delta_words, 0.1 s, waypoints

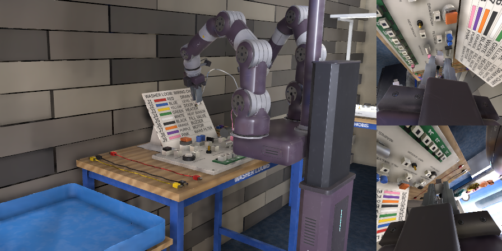R 250 252 1728, -43 80 -41, 40 -24 -89, 17. L 43 230 1727, 15 91 39, -55 -25 80, 17. Base. Camera 479, 0 20 98, 100 -1 0

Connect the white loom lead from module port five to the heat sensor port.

R right 11 down 49 away 7 tipaway 5 ccw 15 tipleft 7 close 17 L right 68 down 27 away 27 tipaway 2 ccw 7 tipright 16 close 17 B500500500
